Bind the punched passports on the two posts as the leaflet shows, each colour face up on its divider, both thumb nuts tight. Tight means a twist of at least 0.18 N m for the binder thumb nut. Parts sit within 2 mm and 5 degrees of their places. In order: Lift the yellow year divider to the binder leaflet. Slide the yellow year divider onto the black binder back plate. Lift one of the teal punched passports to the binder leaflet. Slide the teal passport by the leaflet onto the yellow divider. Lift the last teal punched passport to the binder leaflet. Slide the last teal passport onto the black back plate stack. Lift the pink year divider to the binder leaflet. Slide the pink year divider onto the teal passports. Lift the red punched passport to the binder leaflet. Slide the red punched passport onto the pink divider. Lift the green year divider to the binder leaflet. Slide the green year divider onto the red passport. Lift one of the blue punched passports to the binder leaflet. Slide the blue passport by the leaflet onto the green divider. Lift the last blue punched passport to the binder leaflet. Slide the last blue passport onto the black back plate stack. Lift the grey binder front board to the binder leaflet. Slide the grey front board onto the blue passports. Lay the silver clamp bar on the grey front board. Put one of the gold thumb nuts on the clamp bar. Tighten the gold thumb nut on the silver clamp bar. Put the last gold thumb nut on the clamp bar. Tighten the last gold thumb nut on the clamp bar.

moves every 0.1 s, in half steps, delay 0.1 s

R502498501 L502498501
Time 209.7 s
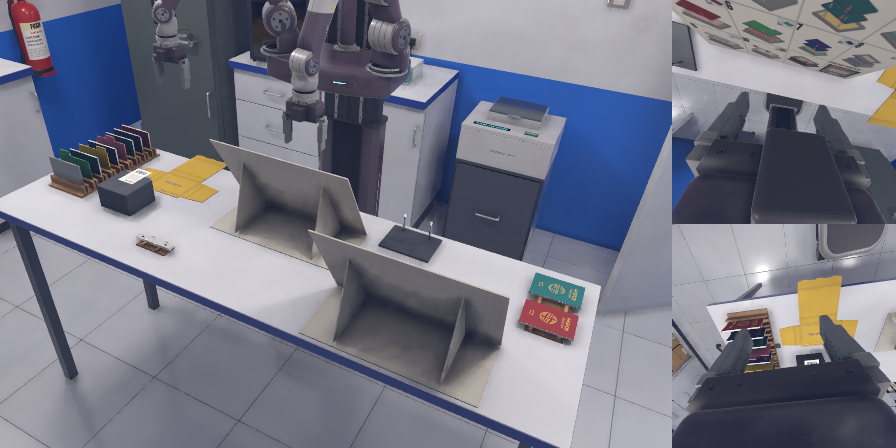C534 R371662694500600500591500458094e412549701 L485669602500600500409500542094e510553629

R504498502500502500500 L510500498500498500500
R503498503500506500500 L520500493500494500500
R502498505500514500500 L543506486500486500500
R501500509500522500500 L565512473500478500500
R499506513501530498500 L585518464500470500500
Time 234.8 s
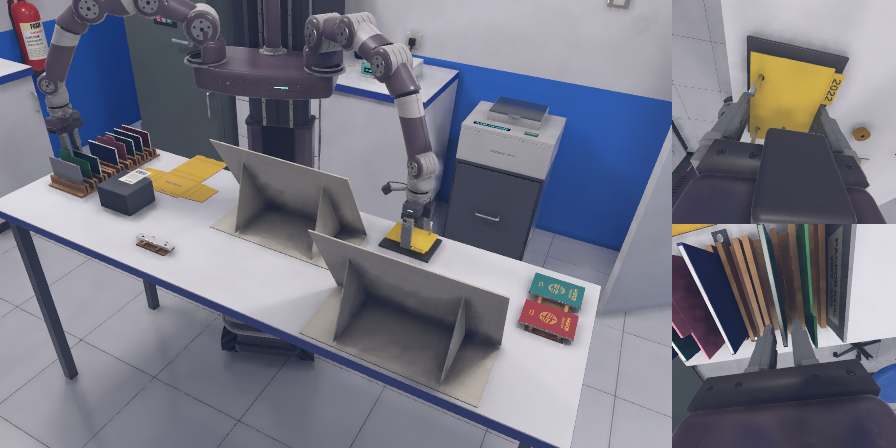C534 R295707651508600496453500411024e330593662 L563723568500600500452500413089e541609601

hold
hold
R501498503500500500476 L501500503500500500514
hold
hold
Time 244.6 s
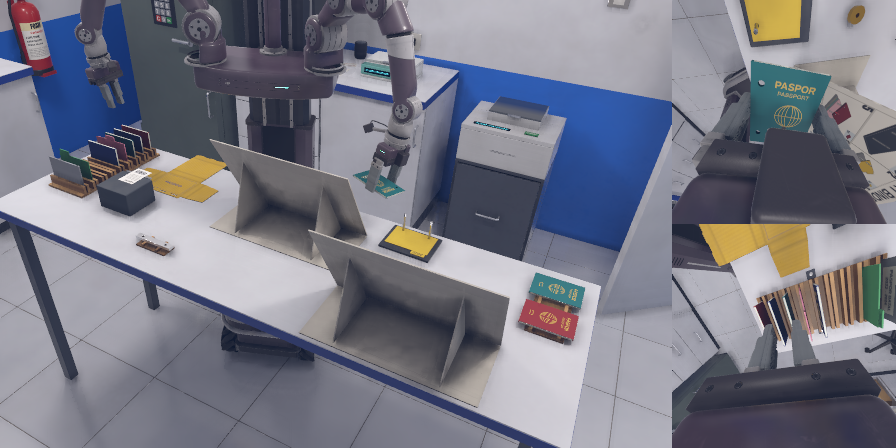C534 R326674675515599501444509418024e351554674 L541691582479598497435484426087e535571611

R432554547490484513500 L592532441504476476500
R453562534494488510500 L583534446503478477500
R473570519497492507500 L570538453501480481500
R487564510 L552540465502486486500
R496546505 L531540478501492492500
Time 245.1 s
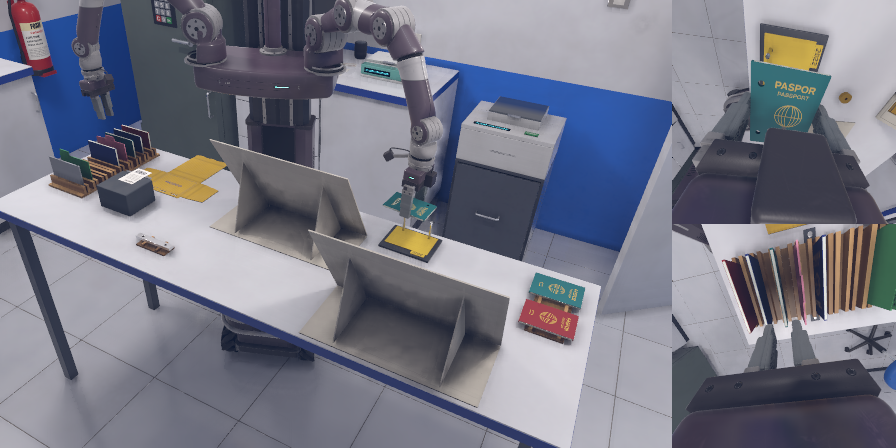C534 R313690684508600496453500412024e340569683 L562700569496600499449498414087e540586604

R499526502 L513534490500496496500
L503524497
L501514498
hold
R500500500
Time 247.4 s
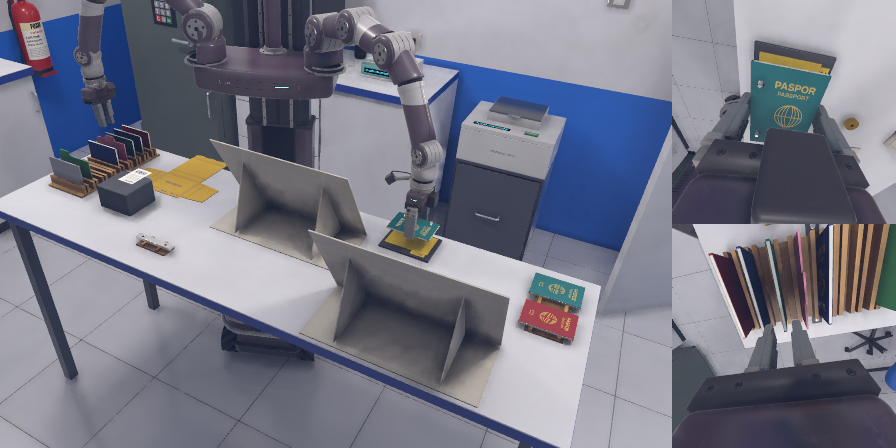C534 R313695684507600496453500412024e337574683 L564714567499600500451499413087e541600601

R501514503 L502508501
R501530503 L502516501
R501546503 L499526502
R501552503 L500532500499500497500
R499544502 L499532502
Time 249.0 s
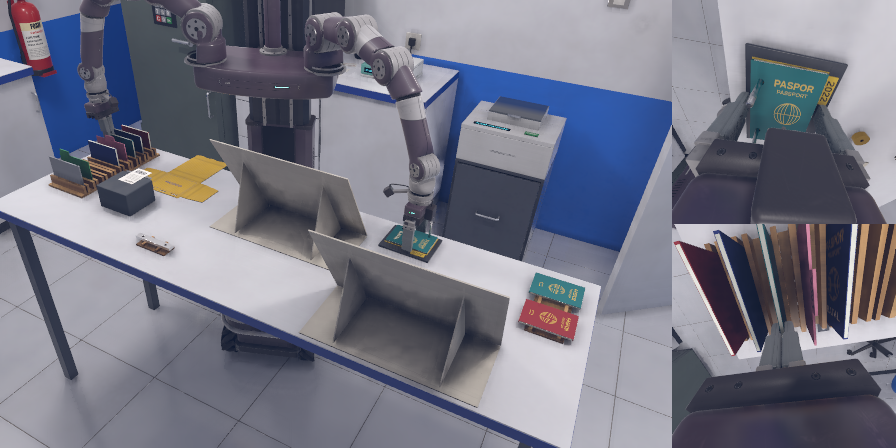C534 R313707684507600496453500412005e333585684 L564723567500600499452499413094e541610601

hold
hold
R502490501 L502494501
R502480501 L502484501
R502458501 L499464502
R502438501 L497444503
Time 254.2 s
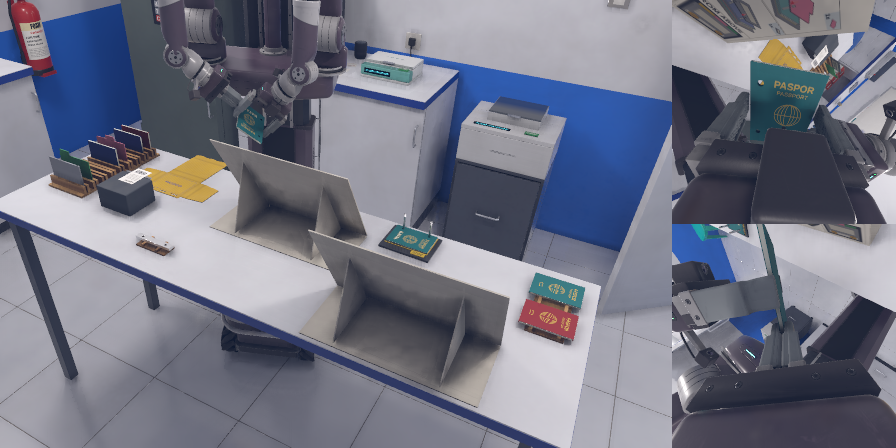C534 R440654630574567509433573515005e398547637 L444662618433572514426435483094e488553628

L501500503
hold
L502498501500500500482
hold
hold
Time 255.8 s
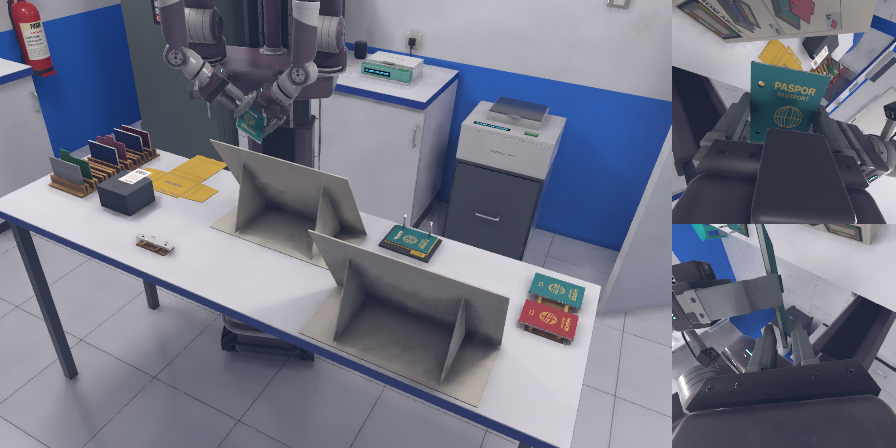C534 R440654630574567509433573515024e398547637 L444662618433572514426435483087e488554628

R473480502497498501500
R453476504496494505500
R431478510492488508500 L506502500500498500500
R413486520491482511500 L517504496501496498500
R402496526487476514500e481490518 L539510490502492494500e518498484
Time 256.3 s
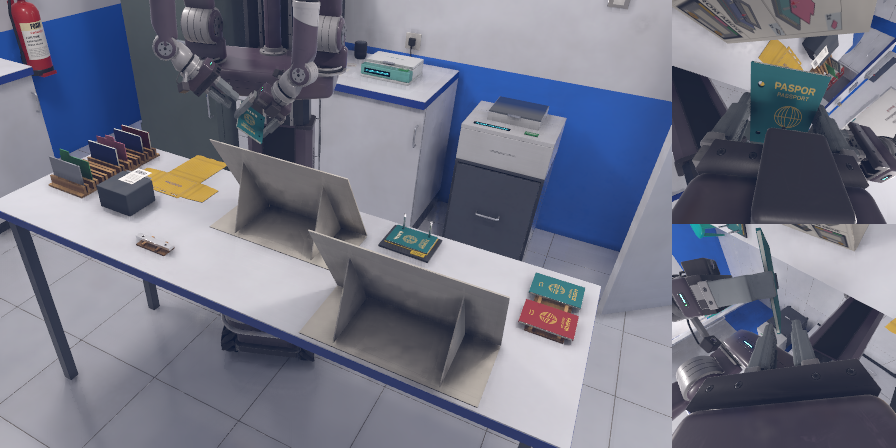C534 R430649631572569509430571509024e393543643 L444662618432572514426435483087e488554628

R394502529484472517500 L564514481502488490500
R391506532483470519500 L583520474504486486500
R393508533483470519500 L597524471504484484500
R393506533485470520500 L601526471503482482500
R392506530485468520500 L604526470503482482500
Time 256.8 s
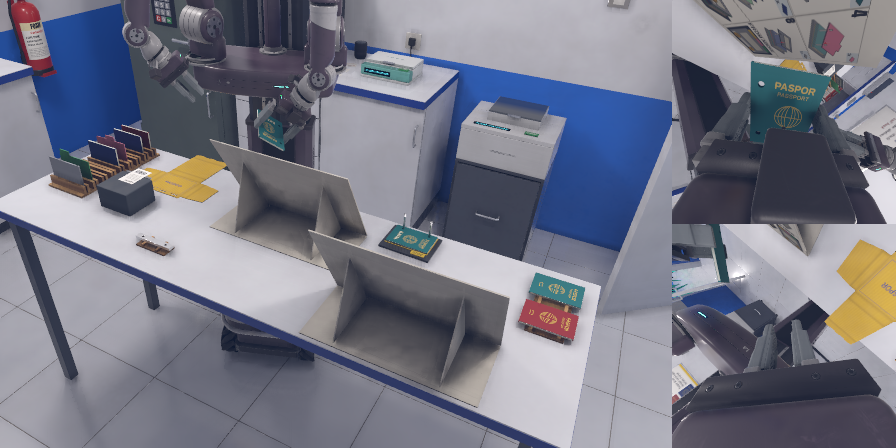C534 R402649637559579513423561483024e384540651 L461667613437577509424441473087e498555623

R392506530485468520500 L602528469503482482500
R392506530485470520500 L603528467503482482500
R394510531485470520500 L602528469503482482500
R396518536486472518500 L604526470503482482500
R402528541487474516500 L605526468503482482500
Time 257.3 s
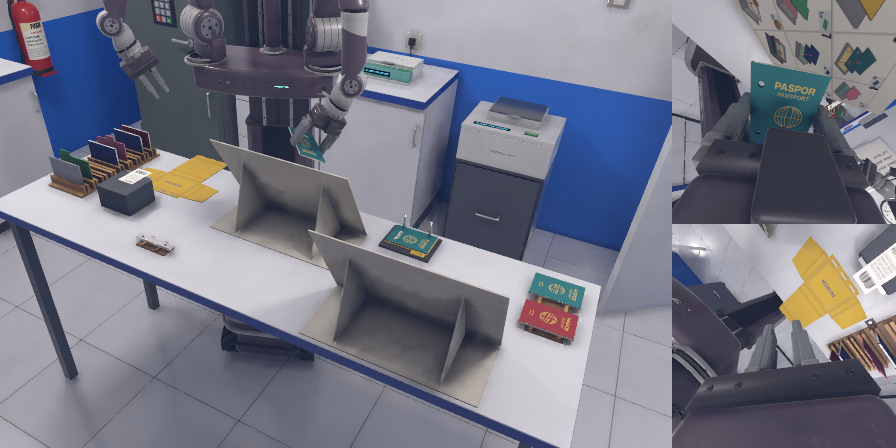C534 R374651645543590513423544454024e376539657 L488674605447585503422453458087e514557619

R405536545487476516500 L602526469505482483500
R408542548489476517500 L601528466506480481500
R408544548489476517500 L599530461504480480500
R408546548489476517500 L597530456504480480500
R408546548489478515500 L594532451505478478500
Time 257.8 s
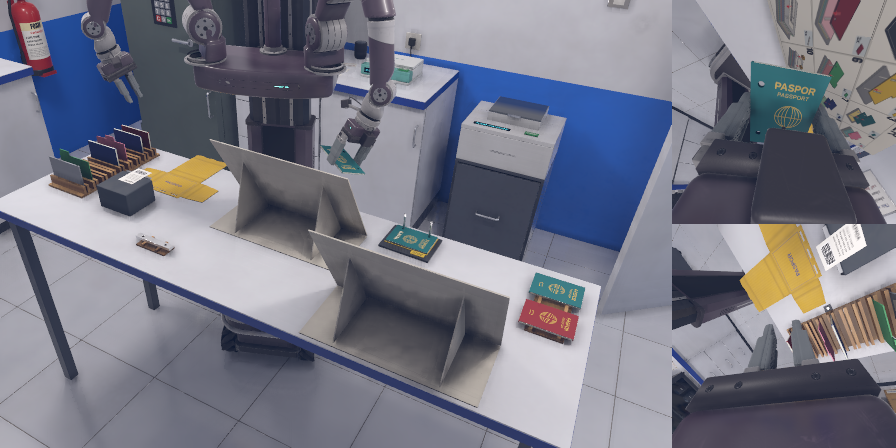C534 R349661656529595509430527434024e364545662 L515681597460592499425467443087e527562616

R408546548489478515500 L592534446503476477500
R408546548487478514500 L592534441503476477500
R410544549487478516500 L590534440503476477500
R410544549489478517500 L589534442503476477500
R416548545489480515500 L592534441503474477500
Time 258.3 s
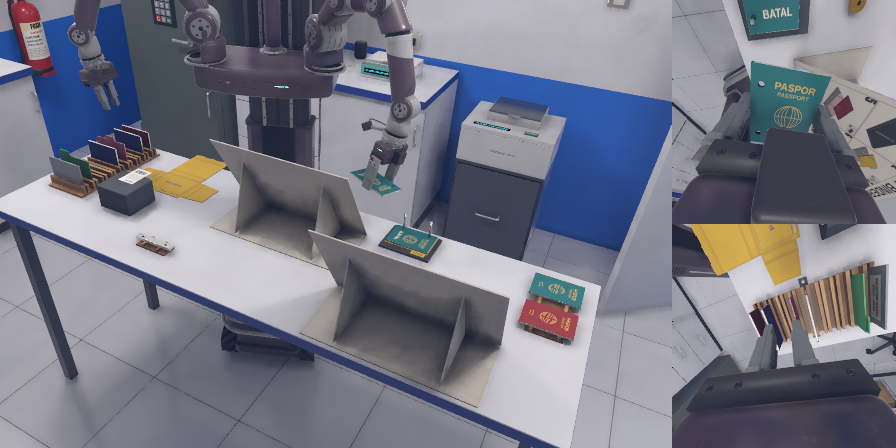C534 R325673667517599502442511419024e349556671 L539690583478597498433483427087e535572610

R430556538491482511500 L590534440505474478500
R450562527494488510500 L582534445505478478500
R471568516497494507500 L571536454502482479500
R486560507 L553538466500486485500
R497544503 L530540480499492491500
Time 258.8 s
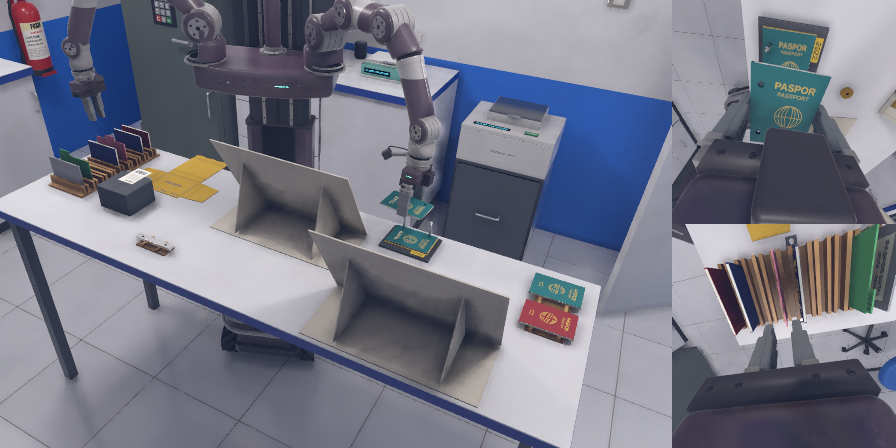C534 R309688675508600496453500412024e338570678 L560700570495600500448497415087e540587604

R499526502 L515534491500496496500
L505524498
L500512500
hold
hold
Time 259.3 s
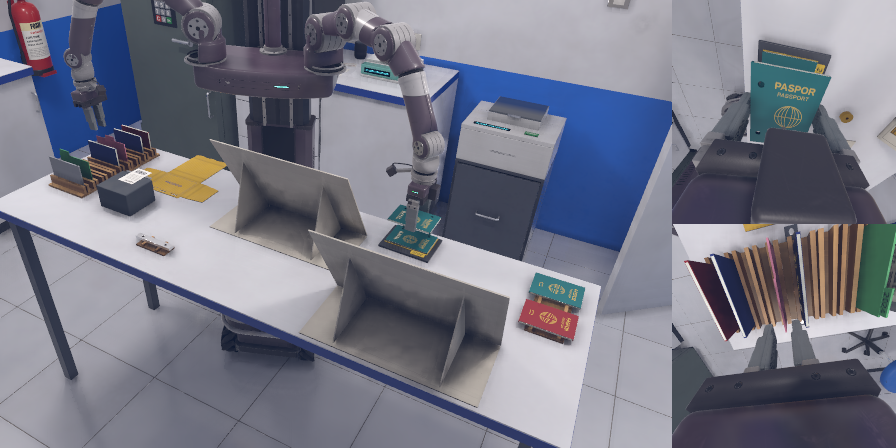C534 R308694676508600496453500412024e336575678 L564708567499600500451500413087e541595602

hold
L502498501
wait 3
L499500502
L499502502
L499504502
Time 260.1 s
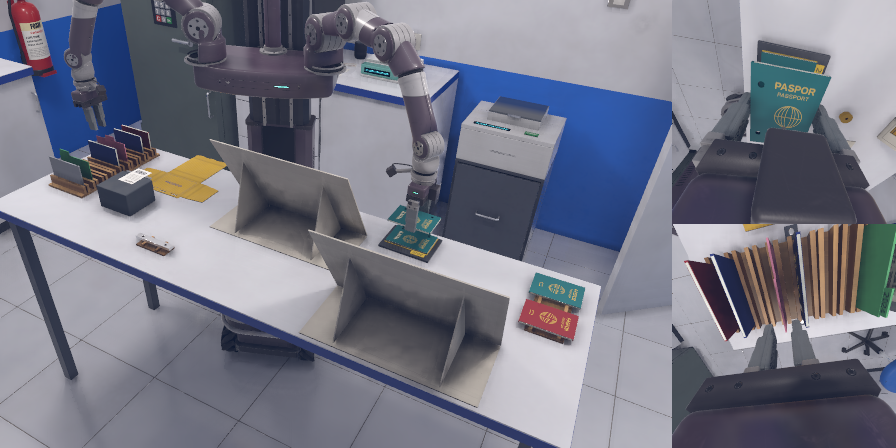C534 R308694676507600496453500412024e336575678 L564708567499600500451500413087e541595602

L501508503
L501510503
L501510503
L500510500
L500510500
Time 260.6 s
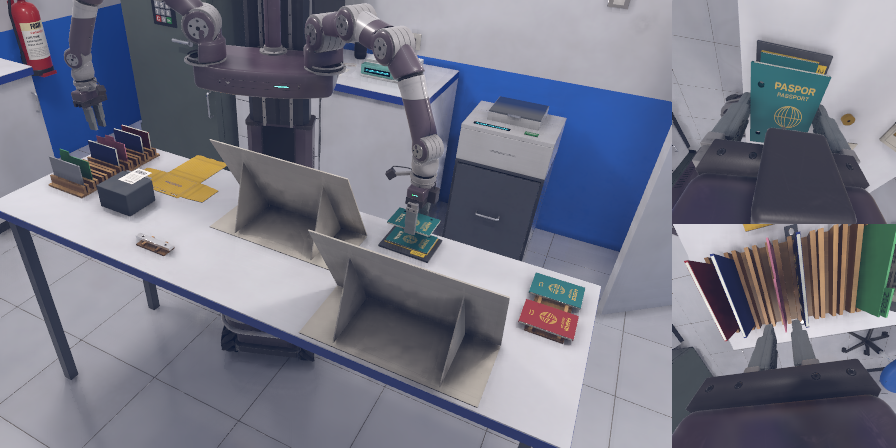C534 R308694676508600496453500412024e336575678 L564710567499600500451500413087e541597602

L499510502
L501510503
L501510503
L501506503
L499504502
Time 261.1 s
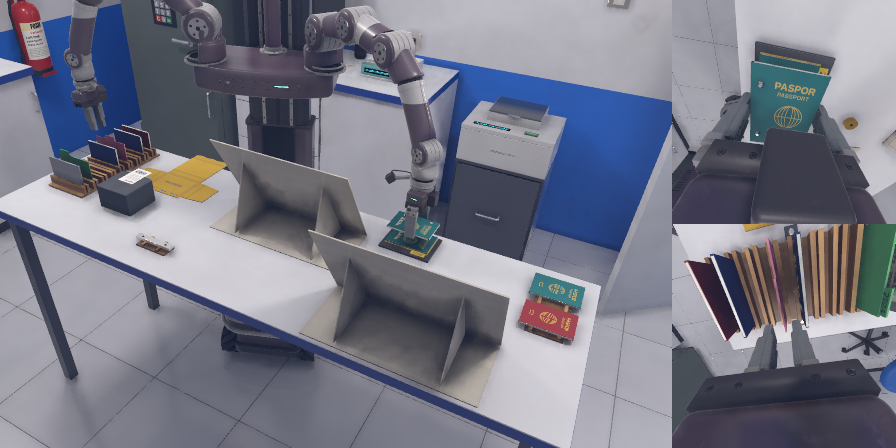C534 R308694676508600496453500412024e336575678 L564713567500600500451500413087e541600601

hold
hold
hold
R501516503 L499506502
R501532503 L499512502
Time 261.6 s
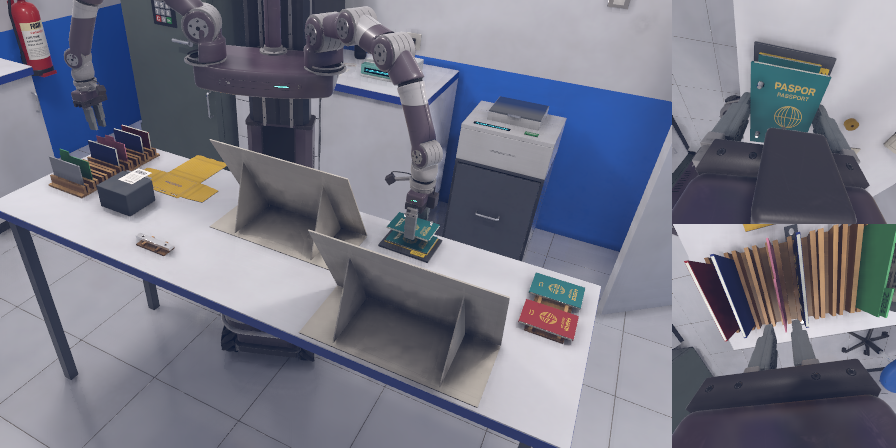C534 R308695676507600496453500412024e336575678 L564714567499600500451500413087e541601601

R500548500 L499522502
R498554499 L499526502
R500544500 L499526502
R501526503 L499520502
R501510503499498502500 L499514502
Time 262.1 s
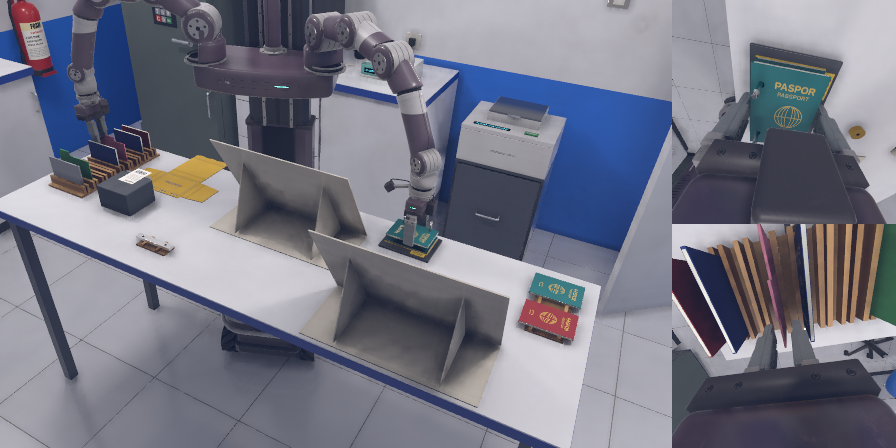C534 R308706675508600496453500412024e332585678 L564720567500600500451500413087e541606601

L499508502500500500500
R501500503500500500500 L499504502
hold
hold
R500498500500500500476 L500498500500500500514
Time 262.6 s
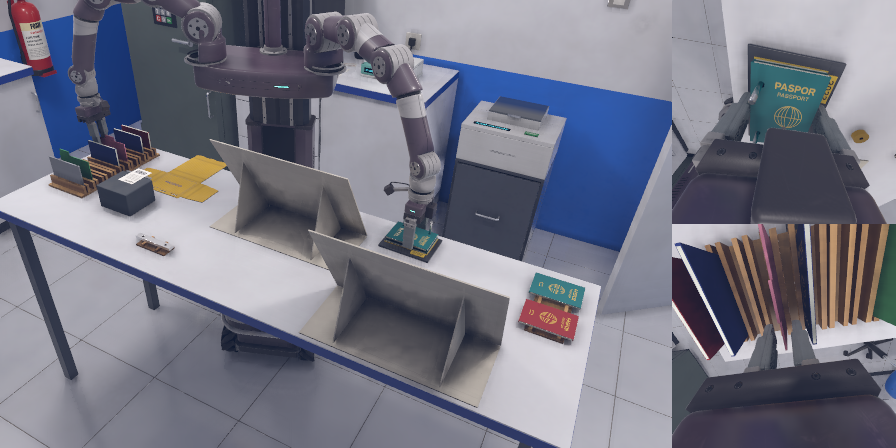C534 R308707676508600496453500412024e332586678 L564722567500600500451500413087e541609601

hold
hold
hold
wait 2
R499490502 L501492503
R499478502 L501484503
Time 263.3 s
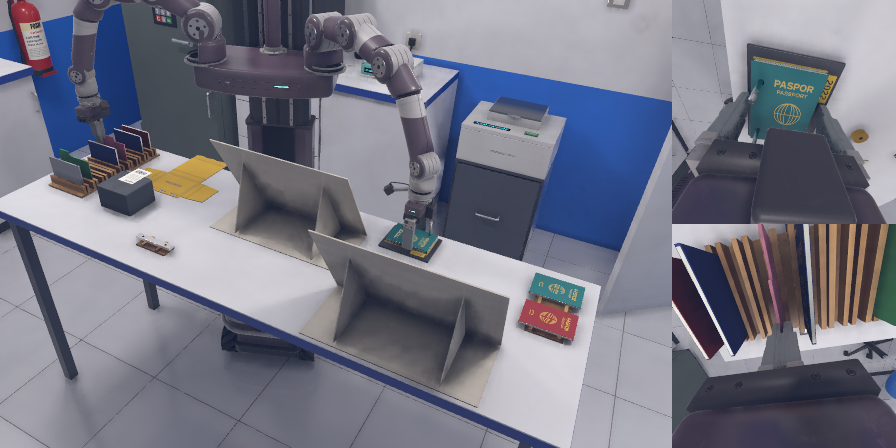C534 R308707676508600496453500412002e332586678 L564722567500600500451500413094e541609601

R499458502 L502464501
R500438500 L499444502
R500418500 L488428508498504504500
R504406502 L473424517499508508500
R511404500501502498500 L453430530497514512500
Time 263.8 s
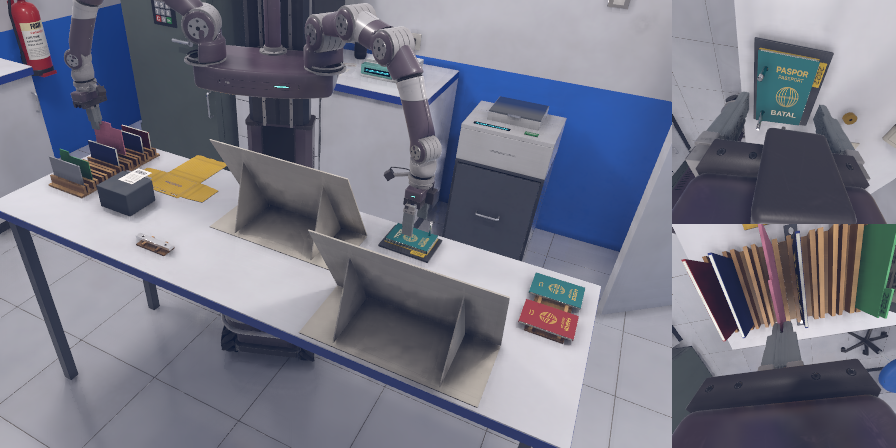C534 R308692675507600496453500411002e336576678 L563709568499600499449499414094e541597602

R522408494502504496500 L432440543497520518500
R545424482505510493500 L417448552495524522500
R566442471509514489500 L410452553497524523500
R583456463510518487500 L408454554497526523500
R590462457511520485500 L408454554496526524500
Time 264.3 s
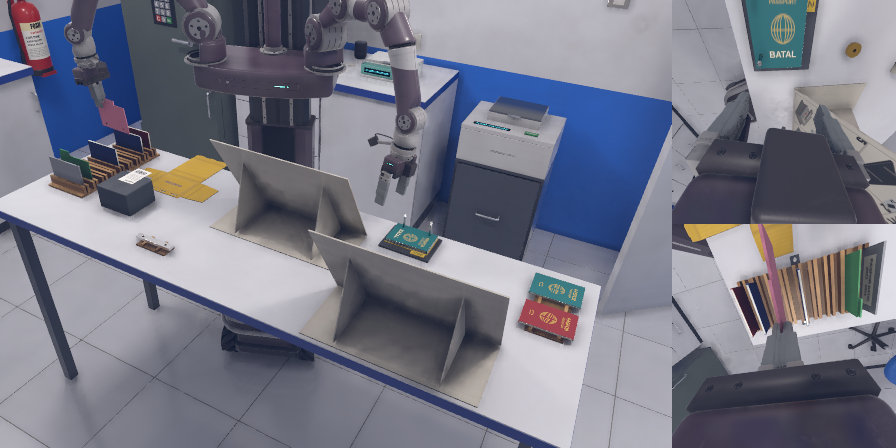C534 R319673671511599500447506416002e347557674 L543694579483599497435486425094e536578607

R595464455513522486500 L408454554496526524500
R597464454513522486500 L410456555496526524500
R598464452511522485500 L412458550497524523500
R598464452511522483500 L415460542496522520500
R597464454511522483500 L420462531497520518500
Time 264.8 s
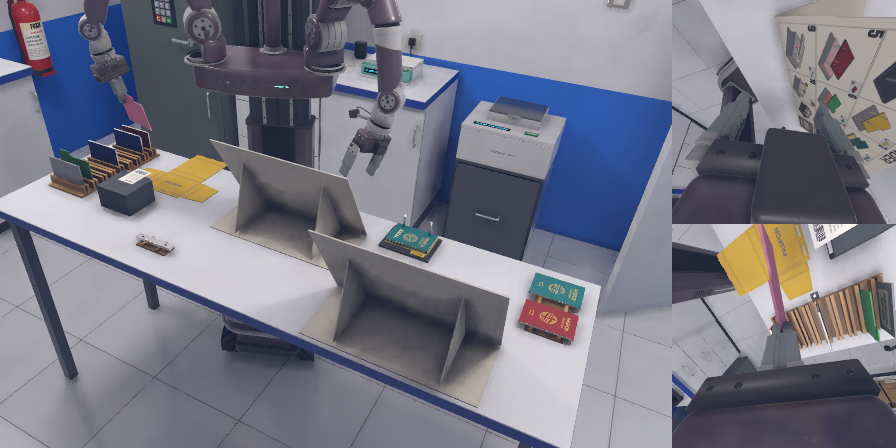C534 R344663659522597508433522429002e361547665 L520683592465593498425470441094e529565614

R597466454511522483500 L423464524497516516500
R600468453511522485500 L425466523497514516500
R601472456513524486500 L428468522498514514500
R603478461513526484500 L428468522498516514500
R606484464512526481500 L428468522496516514500
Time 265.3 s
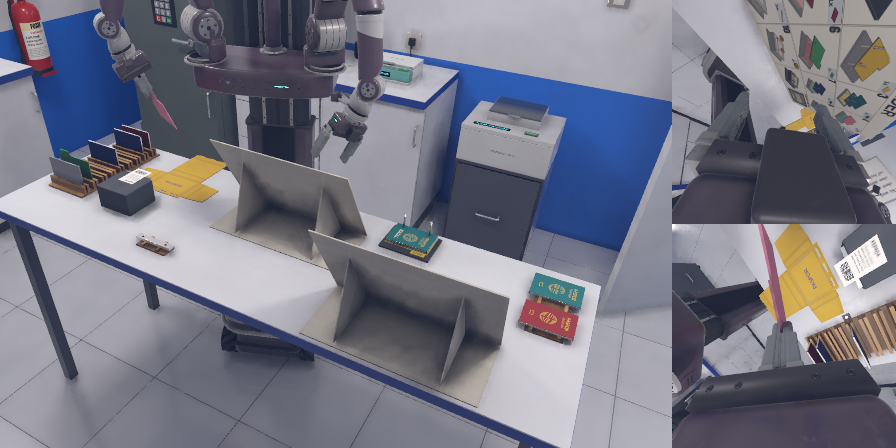C534 R369655647535592514424537447002e374541658 L500675597453589501421459453094e519559617

R608490470513528479500e516498487 L428468522496514514500e468480504
R610494475515528480500 L426468521498514514500
R612496476514528482500 L427468519498514514500
R613498474514530482500 L429468520496514514500
R611496473515530480500 L428466522496514514500
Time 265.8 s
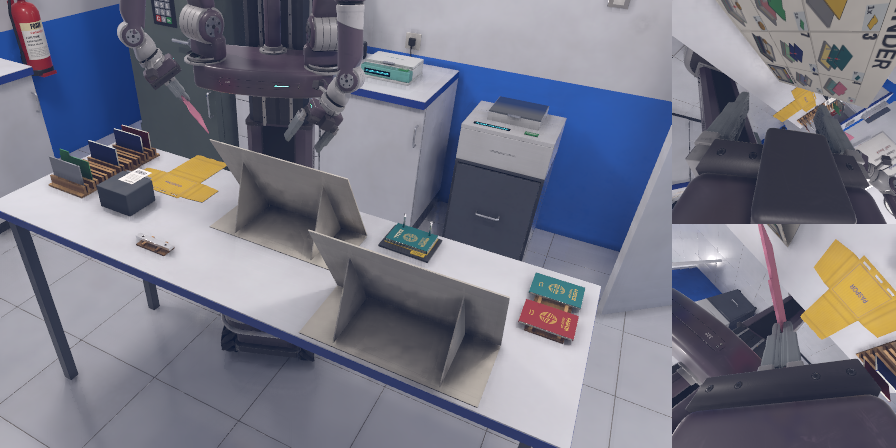C534 R398654640552584516421554472002e382541651 L481667602445583506421450465094e510553619

R610496475515530480500 L430466523496514514500
R609498474515530480500 L431466521497516516500
R609498474514530482500 L429466520497516516500
R601496475514528482500 L429470520496514514500
R592494478511526483500 L433476520497512512500
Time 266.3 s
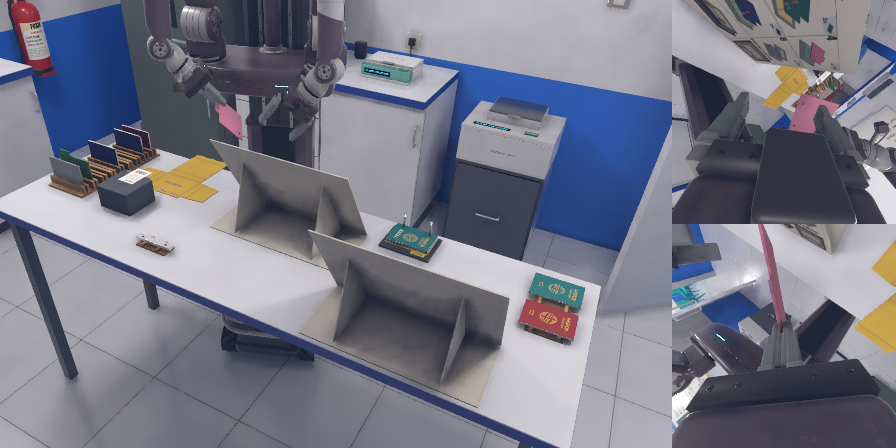C534 R427654633567573513426567501002e391544642 L462659607437577511423440477094e500549623

R567496485508520486500 L440488518498510510500
R543498490506514492500 L448500515499508508500
R521498496 L463508510
R507498499 L478510506
L490506504
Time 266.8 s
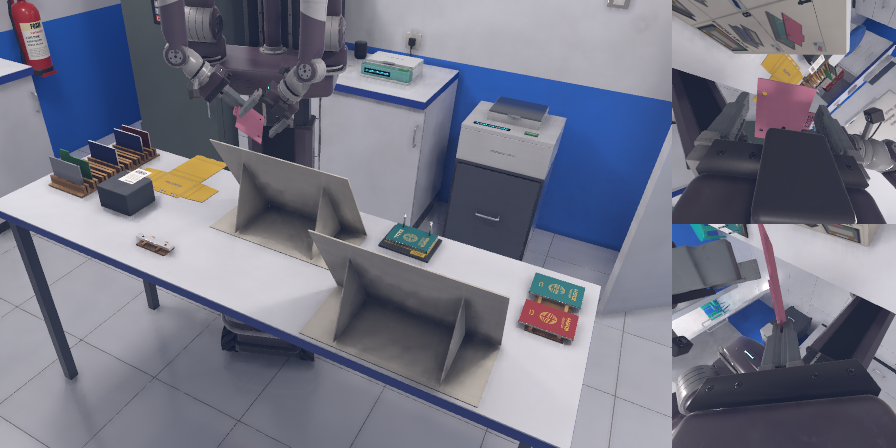C534 R440653630574567509432572514002e398547638 L449658610433573514425436482094e492550624

hold
hold
hold
hold
L499502502500500504500
L496504500499498508500
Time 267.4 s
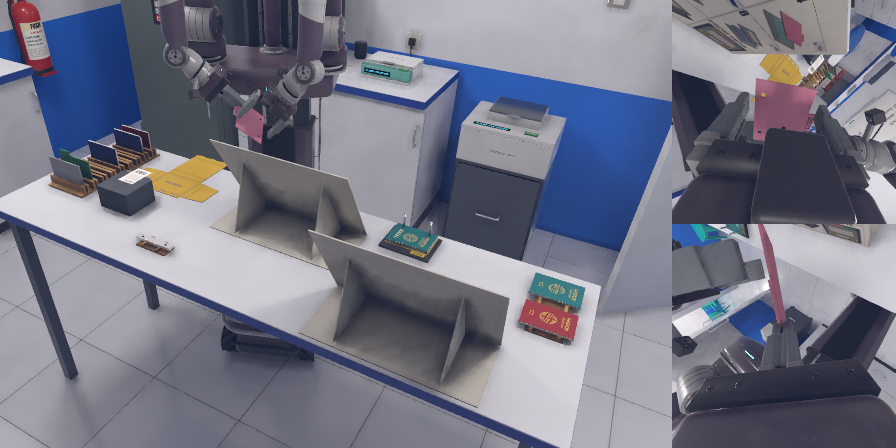C534 R440653630574567509432572514002e398547638 L448659610433573514426435482094e491551624

L490508502500498511500
L488510503499498513500
L488512503498498510500
L490512504498498506500
L489508506
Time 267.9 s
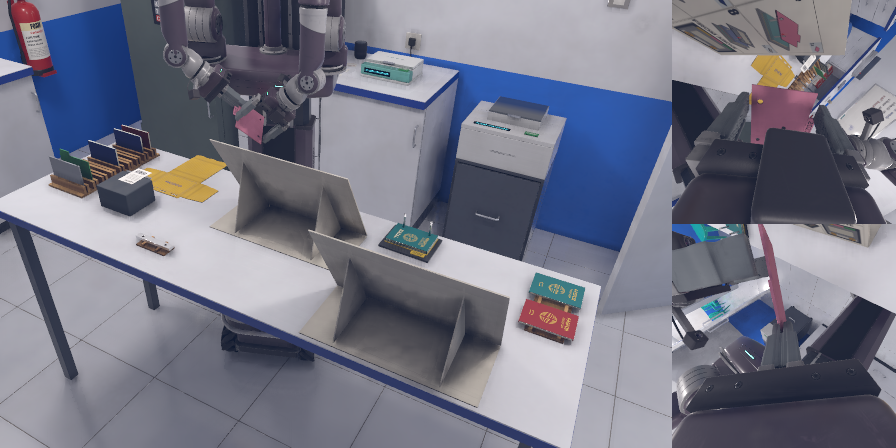C534 R440653630574567509432572514002e398547638 L446661610426566513432429482094e491556620

L490504504501500498500
L492502503500500496500
L497502503499502493500
L498502504499502491500
L499502502500502489500
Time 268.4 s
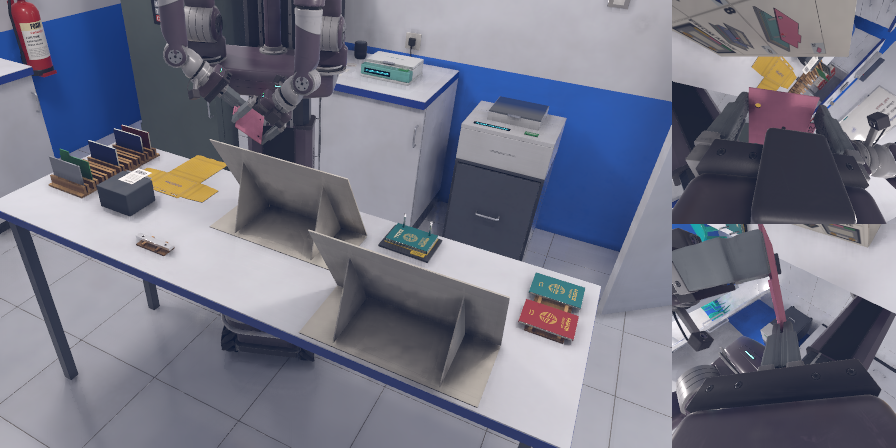C534 R440653630574567509432572514002e398547638 L444663611429569513430431483094e489556620

hold
L501500503500502496500
hold
L501500503500500500500
hold
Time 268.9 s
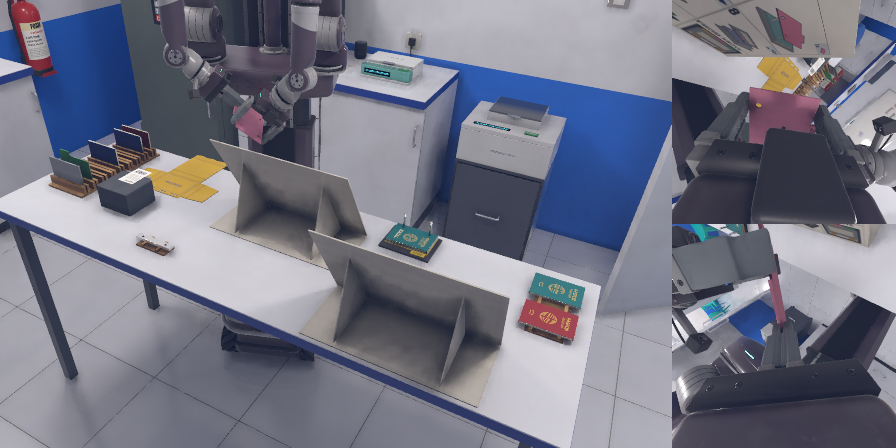C534 R440653630574567509432572514002e398547638 L444663611432572514426434483094e487555621

L501498503500500500484
hold
hold
hold
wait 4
R501500503500500500522
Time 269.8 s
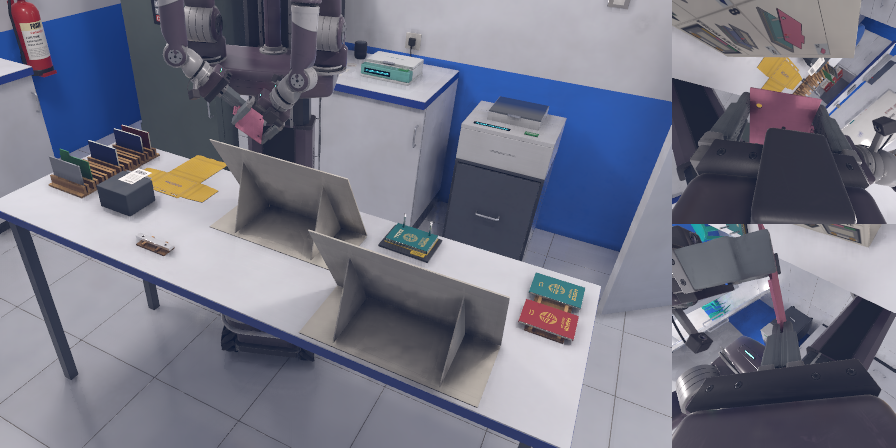C534 R440653630574567509433572514002e398547638 L444663611432572514426434483089e487555621

hold
hold
hold
R497494501
R488488502
R476480501
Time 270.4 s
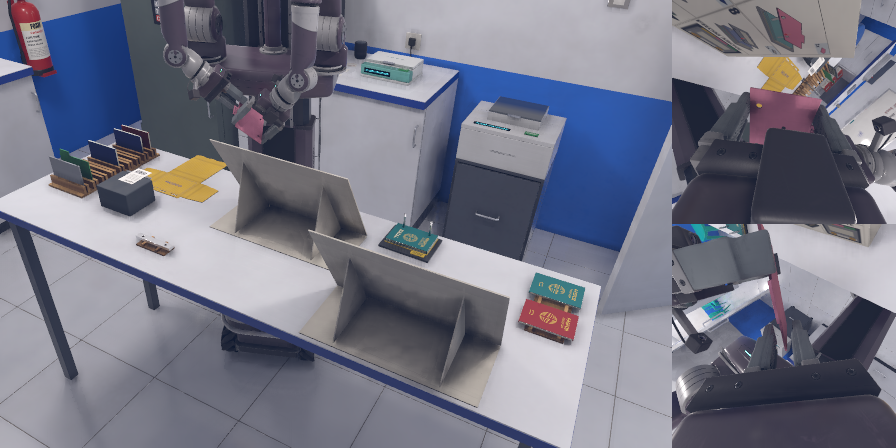C534 R439653630574567509433572514024e398547638 L444663611432572514426434483089e487555621

R461470501499498502500
R444468505496494505500 L507500499501498498500
R427476513492486508500 L521504496502496496500
R415488521489480511500 L545510491500492494500
R407500526487474514500 L571516482502488490500
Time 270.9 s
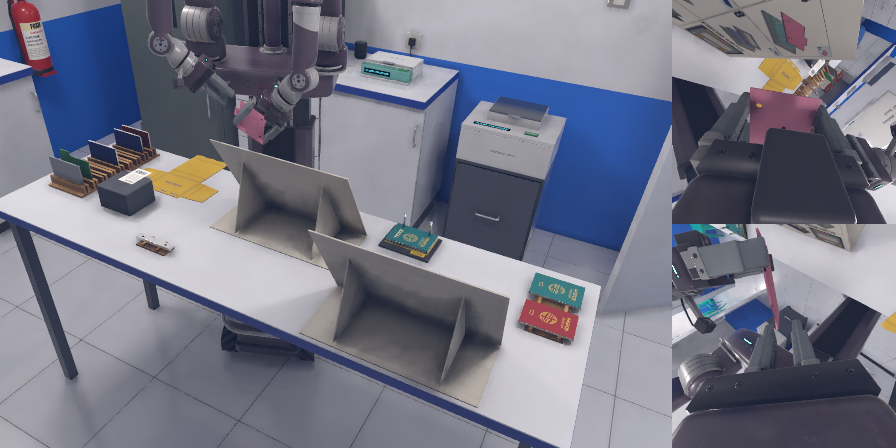C534 R427647630572569509430571509024e392541645 L446664610433573514426435482089e489555621

R403508531484470517500 L590522477504486486500
R400510532483470519500 L601526475504484484500
R400510532483470519500 L607526473503482484500
R398510531485468520500 L607526473503482482500
R398510531484468522500 L605526473503482482500
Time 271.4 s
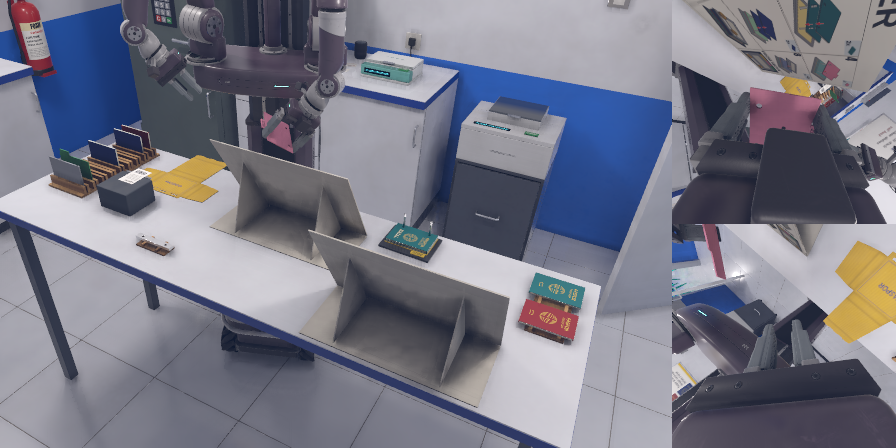C534 R401648637559580514423561482024e384539652 L469669604439579507423443470089e503557617

R399508529483470521500 L605526473505482483500
R400510532483470519500 L605526473505482483500
R403514540486470518500 L605524473503482482500
R410522549488472519500 L605524473503480482500
R418530561489476517500 L607524473503480482500
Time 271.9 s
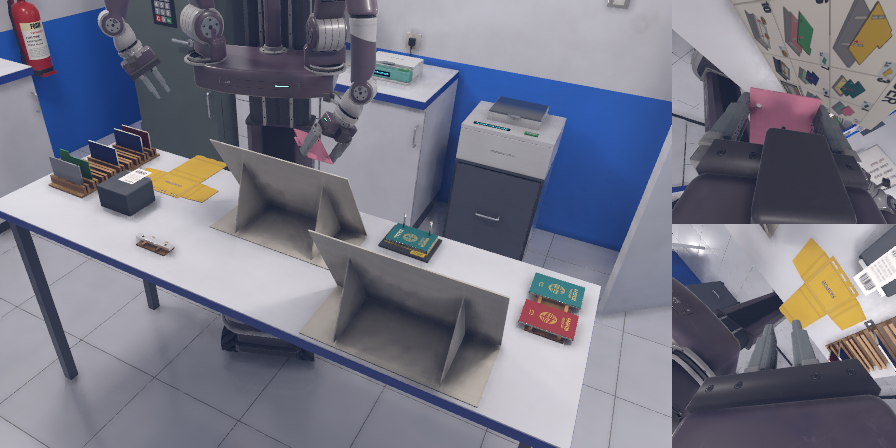C534 R375651645542590513423543453024e377539657 L496676597450587501422456455089e518560615

R425536570489478515500 L606524471503482482500
R429538576489478515500 L604526465504480480500
R430540579489478515500 L600530459505478478500
R434542581489478515500 L598532452505478478500
R434544581489478515500 L598532448505478478500
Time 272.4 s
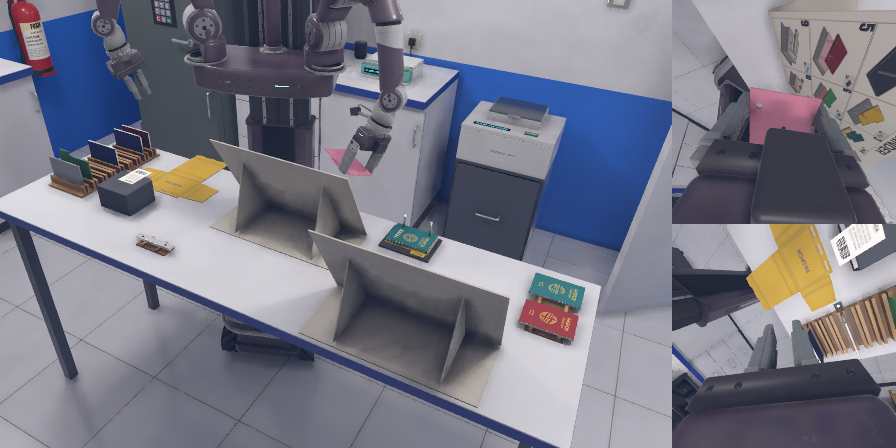C534 R355660662529595509430528435024e366543666 L523683589464593498426470440089e530566613

R434542581492480514500 L599532446505476478500
R433542582492480514500 L596534447505474478500
R431542582490480513500 L596534447503476477500
R432542580490478513500 L594534446503476477500
R433540578492480514500 L592534446503476477500
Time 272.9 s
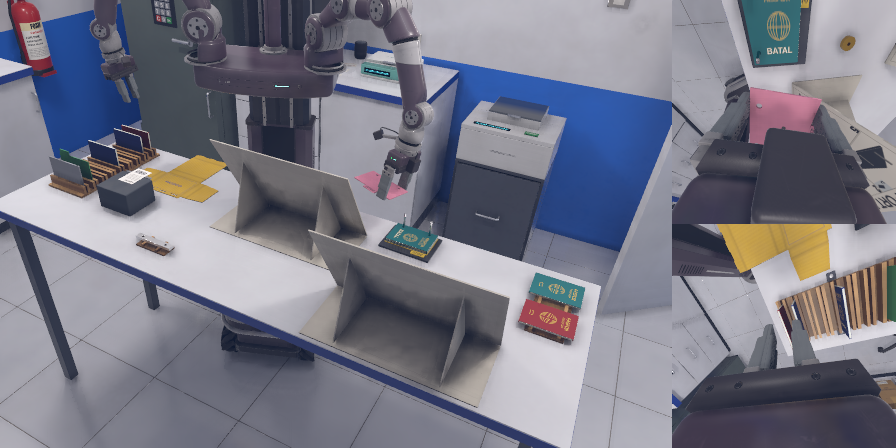C534 R337672683518598502440513421024e354552680 L549692576482598497436486424089e538577608

R437546571492482514500 L586534450503478477500
R447554560493484512500 L577536456501480481500
R462562545494488508500 L557538468502486486500
R478566527 L533538479501492492500
R490560513500496504500 L514534488500496494500
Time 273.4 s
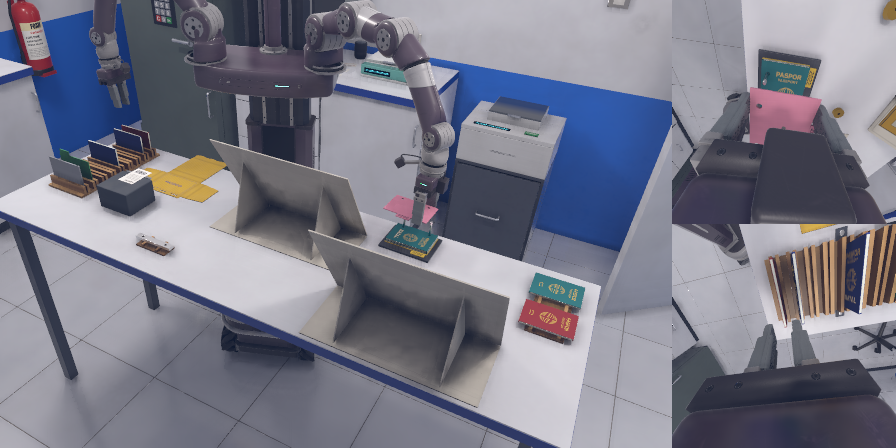C534 R322685699509600496452500412024e345565694 L569702565497600499450498414089e543594603

R497544503501498503500 L504526495
R500526500 L501514498
hold
hold
hold
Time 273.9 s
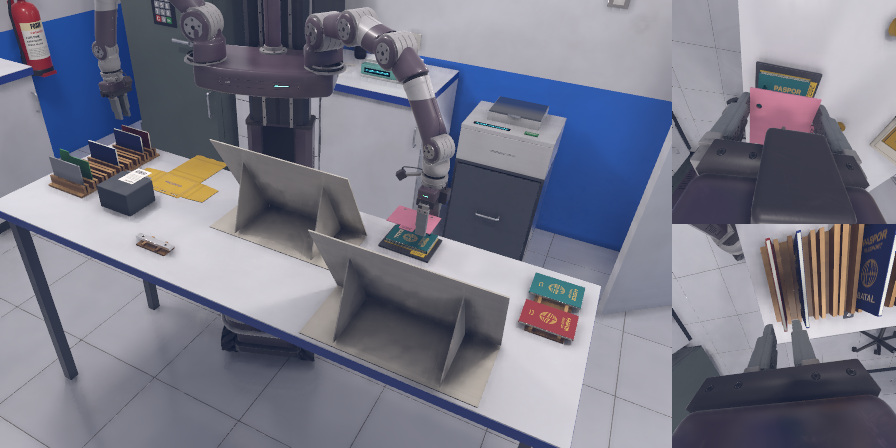C534 R321695700508600496453500412024e341573696 L571708563500600500451500413089e543600602

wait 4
R500500500
hold
hold
R499500502
hold
hold
L501502503
L501504503
L502508501
